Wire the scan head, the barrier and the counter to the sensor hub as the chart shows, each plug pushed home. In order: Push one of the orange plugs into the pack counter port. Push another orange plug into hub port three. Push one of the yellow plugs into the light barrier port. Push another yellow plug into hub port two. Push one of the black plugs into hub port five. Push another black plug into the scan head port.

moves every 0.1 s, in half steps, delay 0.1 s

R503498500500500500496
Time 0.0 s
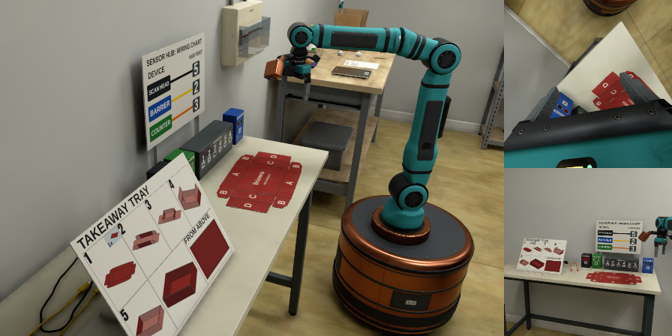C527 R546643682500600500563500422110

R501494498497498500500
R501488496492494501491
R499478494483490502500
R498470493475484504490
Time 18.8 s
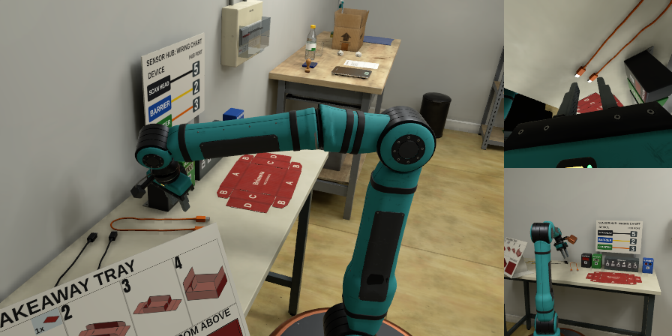C527 R460667514518591538421490560034

R525522554495546496500
R523524552495546496500
R525524554494544498500
R524526551493544500500
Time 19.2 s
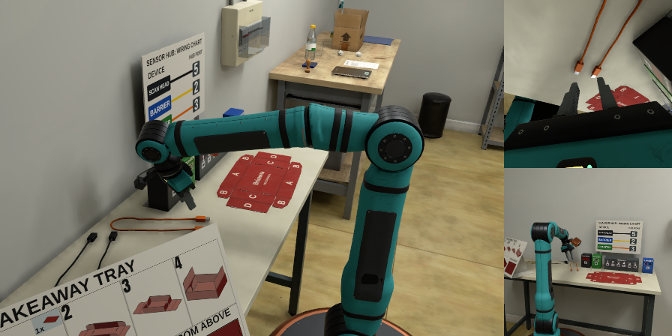C527 R464672523529591528441495580034

R523530550493546500500
R521536546493546500500
R518542539494544501500
R518544533496540502500
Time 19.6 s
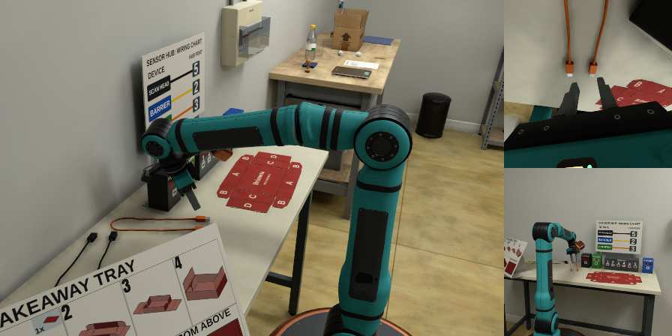C527 R467678532535592514465499594034

R512540521498532503500
R506532512498522503500
hold
R504506501
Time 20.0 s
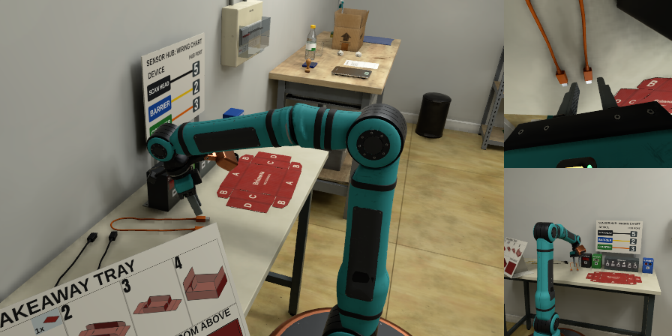C527 R469685535536593506483500599034

hold
R504498501500500500500
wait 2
R503504500
R504514501500500500503
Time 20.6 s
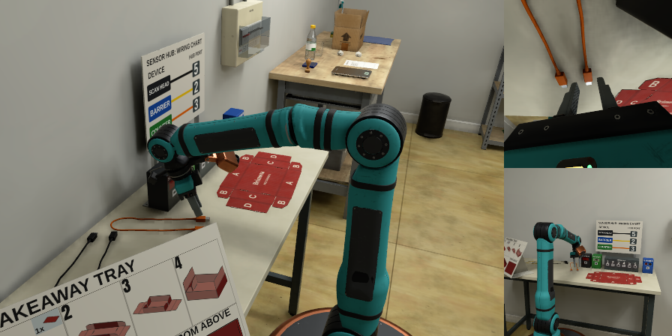C527 R469686536536593505484500599034

R506526502500498500500
R508534503
R508532503
R509524502
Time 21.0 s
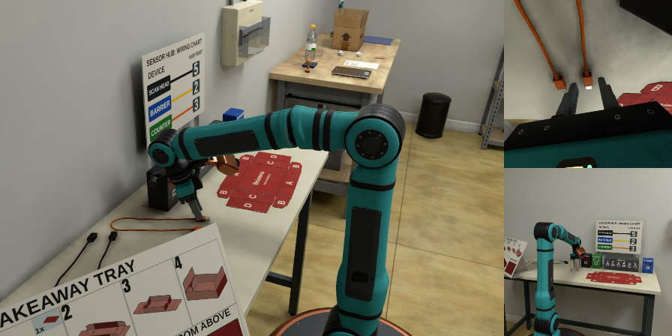C527 R470690536536593506483500599037

R504512501
R503504500
hold
R503498500500500500463
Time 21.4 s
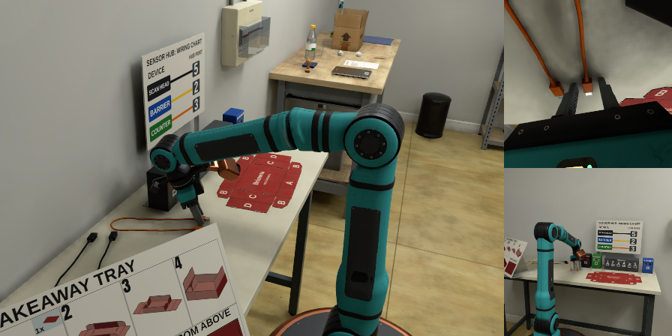C527 R470693536536593506483500599037

hold
hold
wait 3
R503488500502496501500
R503476500500492500500
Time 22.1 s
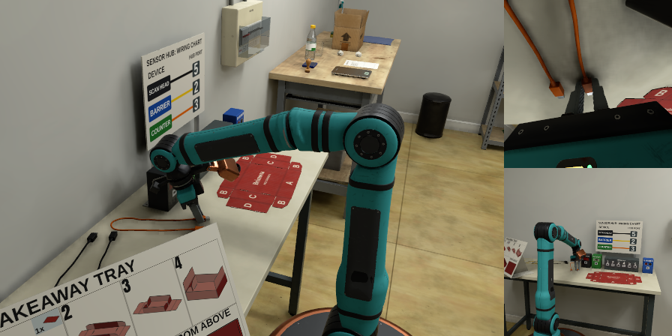C527 R470693536536593506483500599016

R503456502500482500500
R502442504500474500500
R503442510500464500500
R505452514500460500500
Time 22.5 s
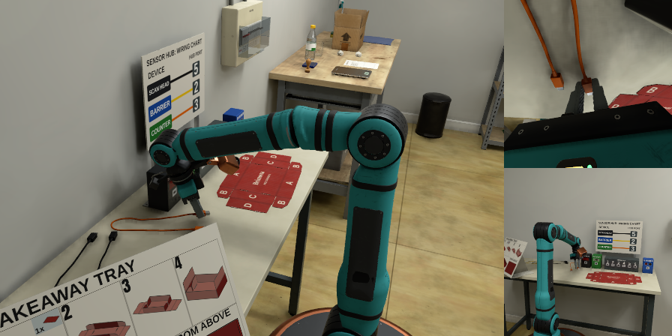C527 R470687536535593509474500597016

R506464519500456500500
R506472519502454501500
R507478520502454501500
R506482522502454501500
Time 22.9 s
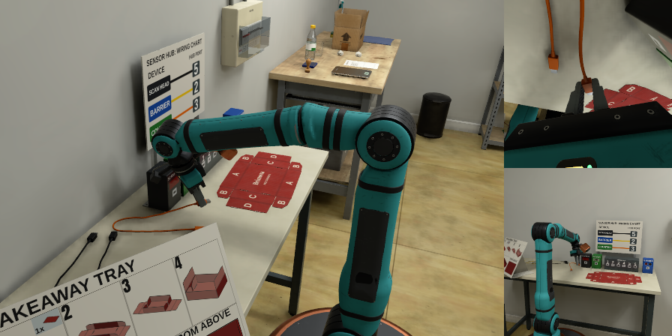C527 R471680539532593518450501587016

R505486524500454500500
R505488524500454500500
R508490523500454503500
R508490523500456503500
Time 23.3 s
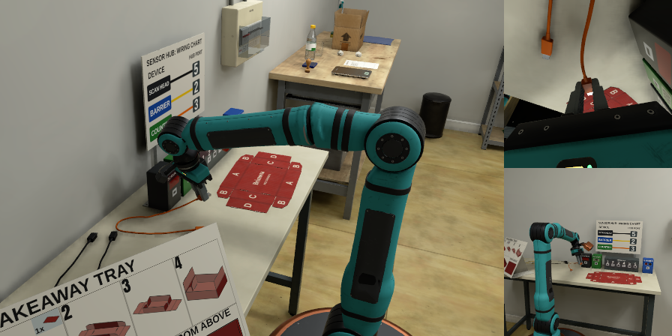C527 R471678544525593527425501566016

R508492523500456503500
R506492525500454500500
R506494525500454500500
R506496525500454500500
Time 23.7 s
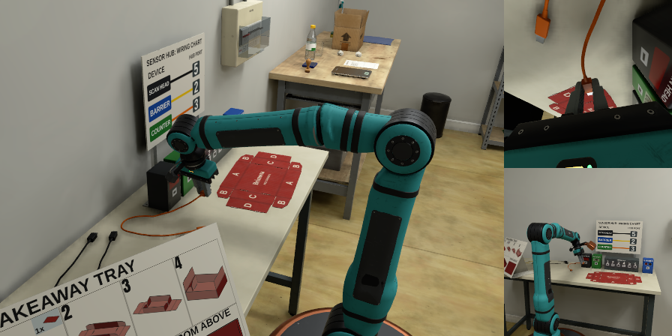C527 R472677548516593532409501543016

R506496525502456501500
R506496525500454503500
R506496525500454503500
R506496525499454502500
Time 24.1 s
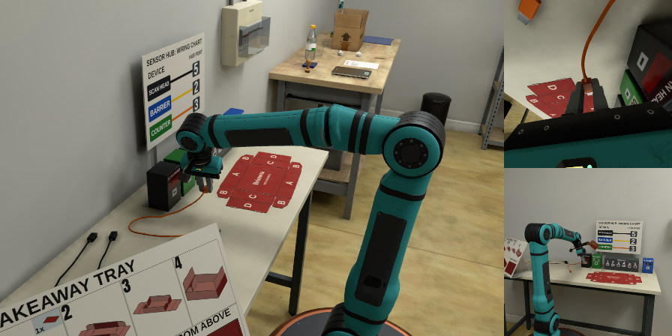C527 R473676552508593535402501519016

R507496528502454501500
R506496525502454501500
R506496525502454501500
R506496525500456500500
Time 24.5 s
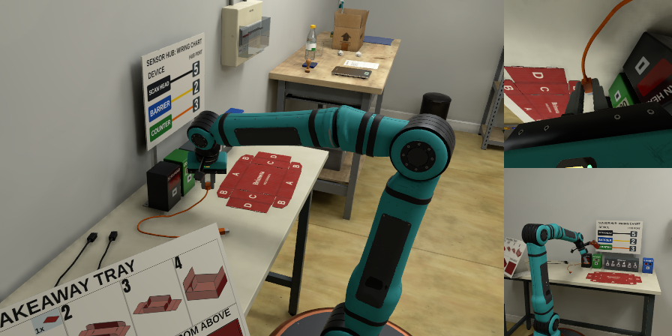C527 R474676557496593535401501487016

R506498525499456502500
R506498525499456502500
R506498525499454502500
R506496525500454500500
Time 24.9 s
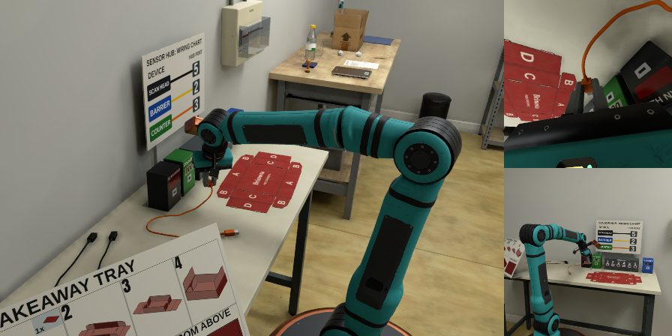C527 R474676561488594533407501463016

R505498524500454500500
R505498524500454500500
R505500524499454502500
R505500524499456502500
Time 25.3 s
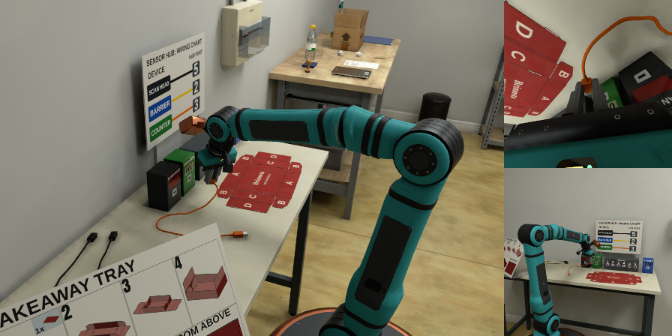C527 R475676565479594528421501438016

R505502524500456503500
R503502522500456500500
R503504520500454500500
R501506518500456500500
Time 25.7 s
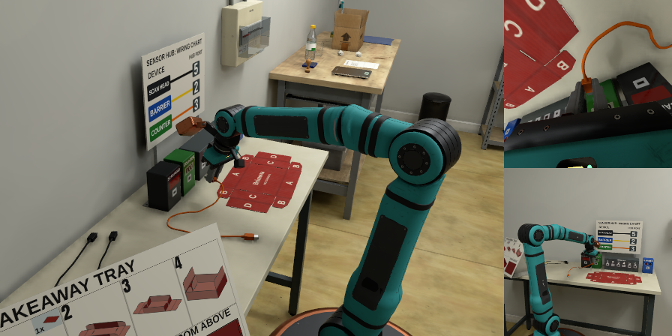C527 R475677569472594521441500419016

R499510514499462502500
R498508509499472502500
R499506504500484500500
R502500501
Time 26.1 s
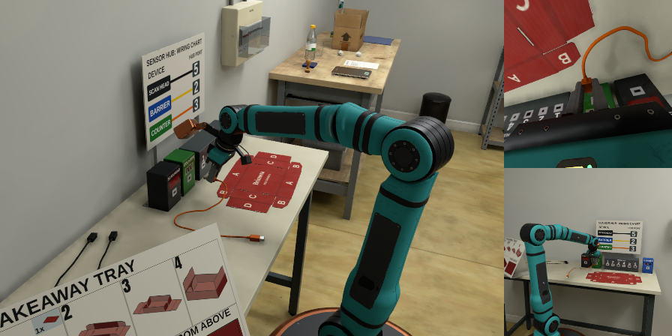C527 R475679572468594513462500407016

R503498500500498500500
hold
hold
R496500502
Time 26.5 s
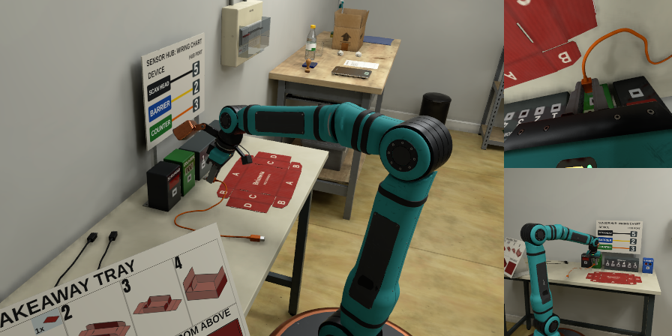C527 R474679572467594512465500406016

R488502503
R474508508
R466510509
R467510508
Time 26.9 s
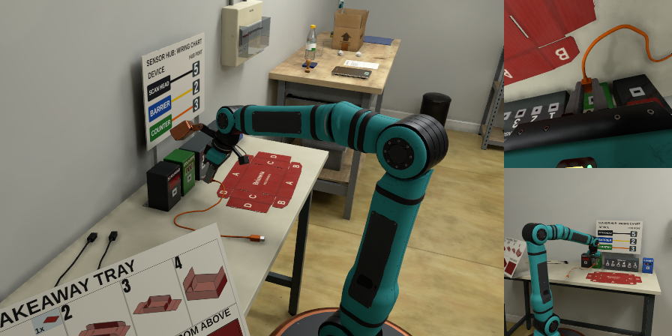C527 R471680573467594512465500406016

R475506504
R488500503
R496498502
hold
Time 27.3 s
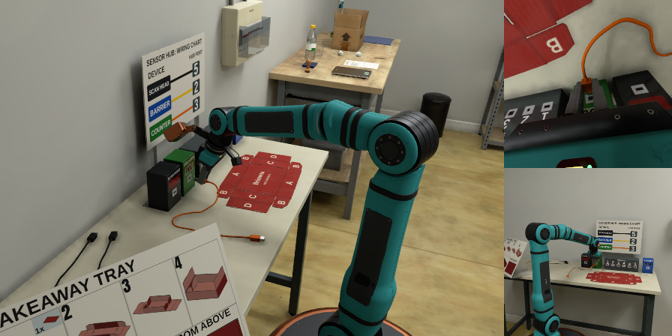C527 R467682574468594512465500406016

hold
R496498505500498500500
R490498510
R484500511
R484498508
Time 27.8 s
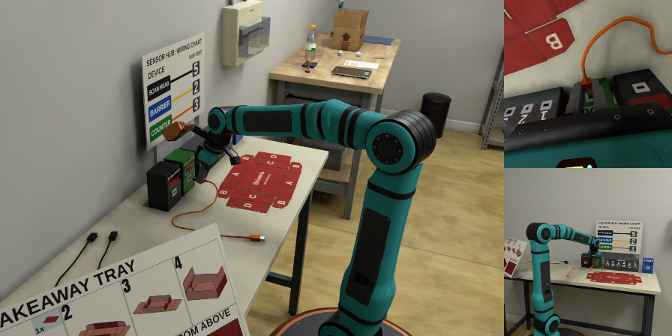C527 R465682575467594512466500406016

R486498505
R488498506
R488498506
R486498505
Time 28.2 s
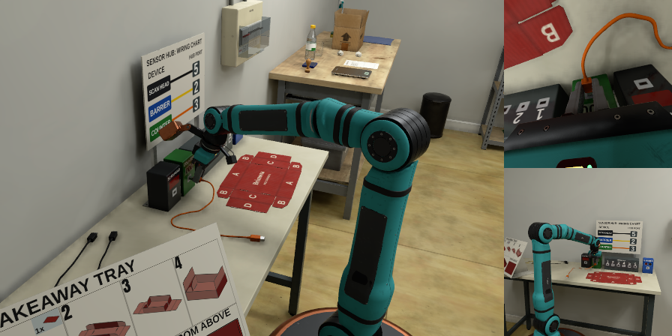C527 R462682577468594512466500406016

R486496505
R485496506
R485496506
R482496507
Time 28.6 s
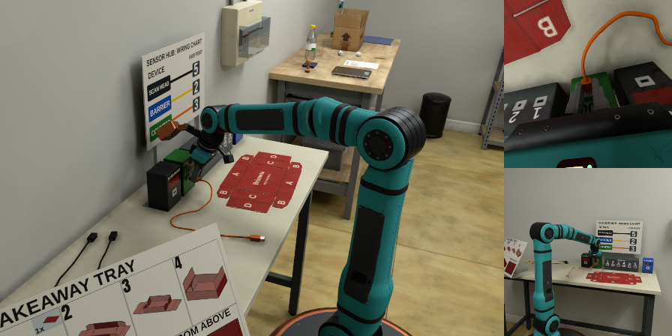C527 R461682577469594511466500406016

hold
hold
R499496502
R506496499
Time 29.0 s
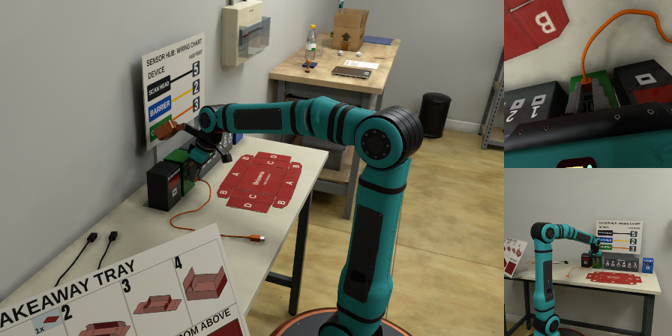C527 R460682578469594511466500406016

R508496499
hold
hold
R504496498500500500518
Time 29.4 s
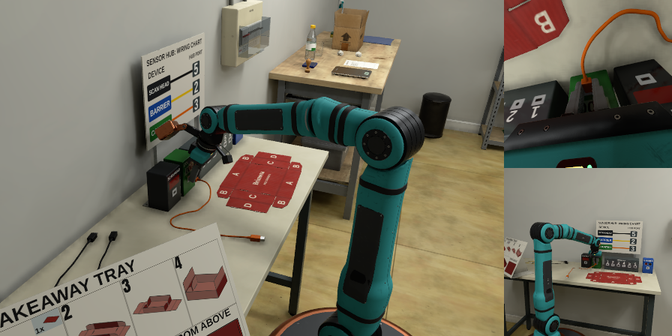C527 R460682578467594512466500406016

R503498500
hold
hold
R500498500
hold
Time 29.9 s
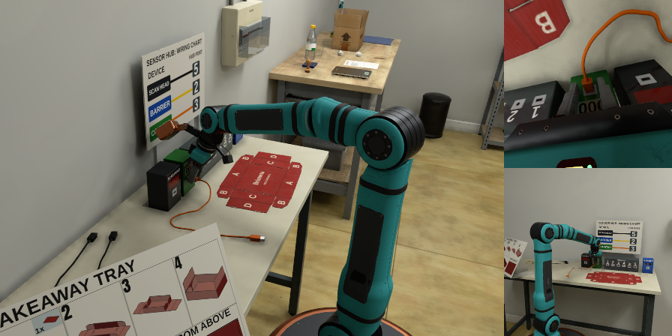C527 R460682578467594512466500406034

hold
hold
hold
R510488497500504500500
R515478494500508500500
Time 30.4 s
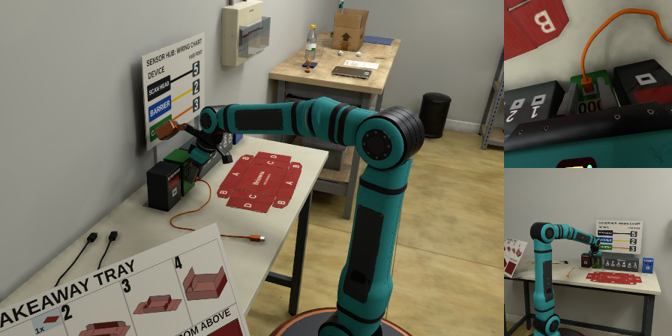C527 R460682578467594512466500406034

R525466486500518500500
R533460480500528500500
R538464473500536500500
R538474469500542500500
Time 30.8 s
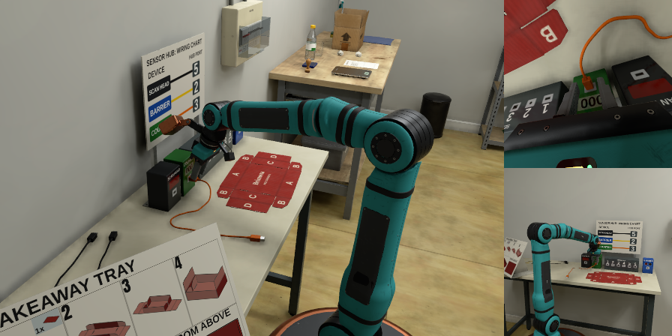C527 R464677575469594516455500411034

R535484466500544500500
R532490464500546500500
R530494463501546498500
R530500463501546498500
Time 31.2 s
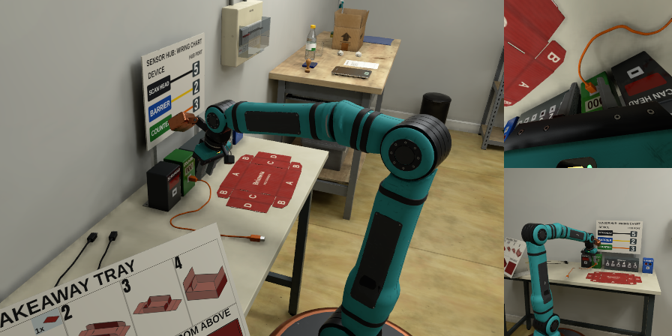C527 R469674569474594523432500426034

R529500464501546498500
R529502464500546500500
R529502464500546500500
R528502463500546500500
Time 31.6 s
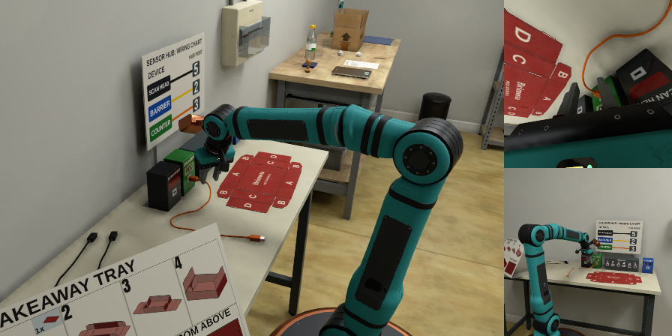C527 R475675562484594530412500452034

R529502464500546500500
R528502463500544500500
R529504464500544500500
R528502463500546500500
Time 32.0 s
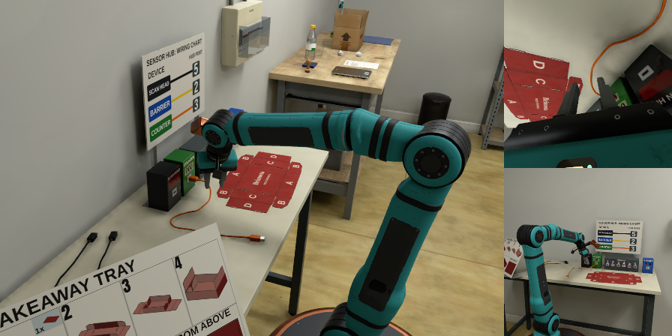C527 R479676556491594534403500474034

R529502464500546500500
R529502464500546500500
R529502464501546498500
R528504463500546497500
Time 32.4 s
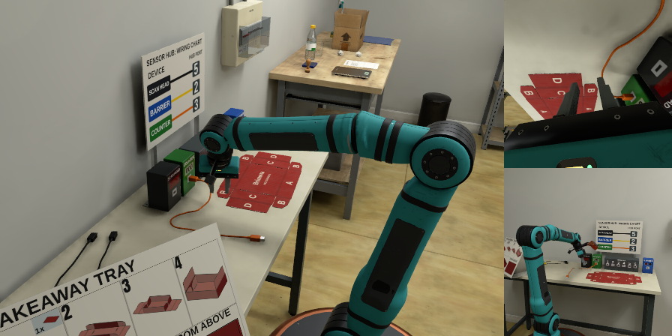C527 R483676550501594535400500503034

R528504463498546499500
R529504464498544499500
R529502464500544500500
R526502465500544500500
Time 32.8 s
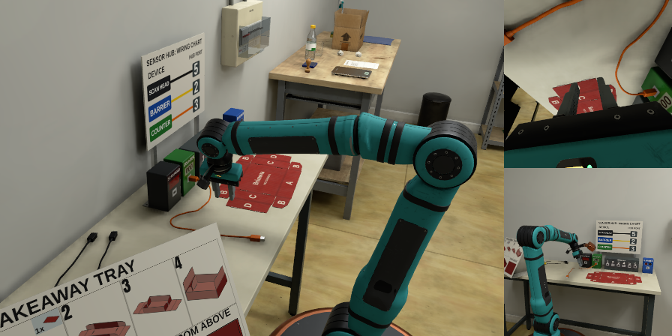C527 R488677543511594533405500531034

R526502465500546500500
R529502464498546499500
R529502464498546499500
R529502464498546499500
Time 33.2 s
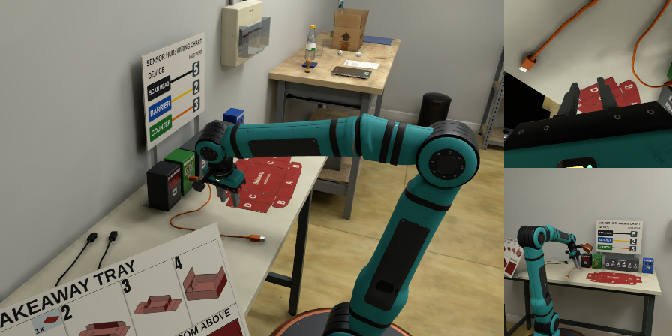C527 R493678537520594529417500556034

R526504465500546500500
R528504463500546500500
R528504463498546499500
R529504464498546499500
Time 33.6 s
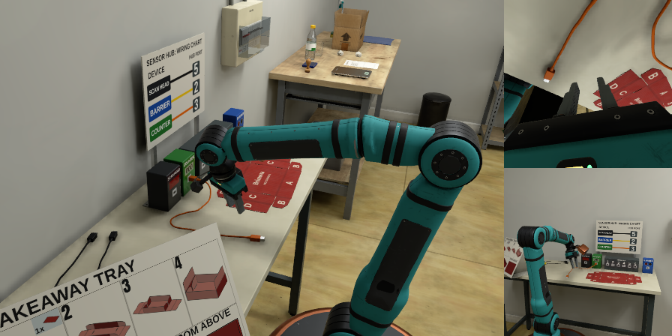C527 R498679529528594522439499580034

R528504466498546499500
R528504466498546499500
R525504466498544499500
R525506466500544500500
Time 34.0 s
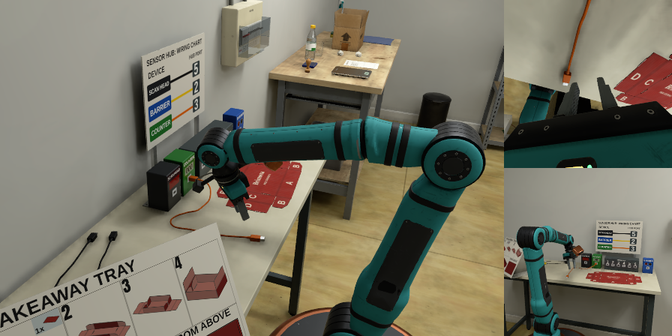C527 R502680523533594513464500593034

R524508468500544500500
R526508469500546500500
R523510472497546500500
R521512476497544500500
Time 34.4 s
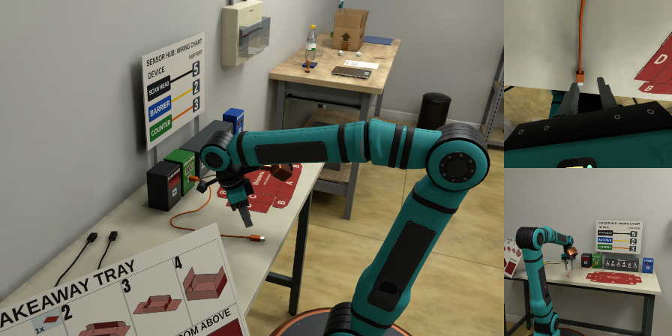C527 R506682518535594505488499599034

R516514482497536500500
R511514488500528500500
R506510495
hold
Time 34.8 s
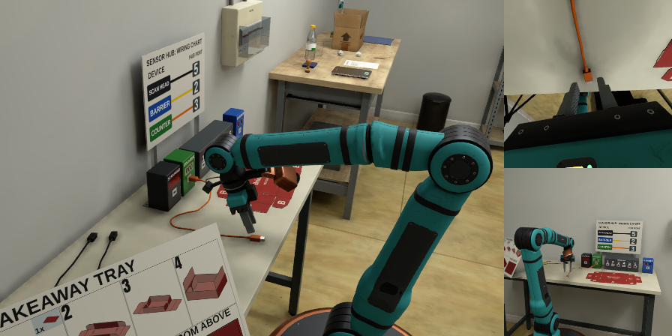C527 R508684515535594497510499600034

hold
R502498501498500499500
hold
hold
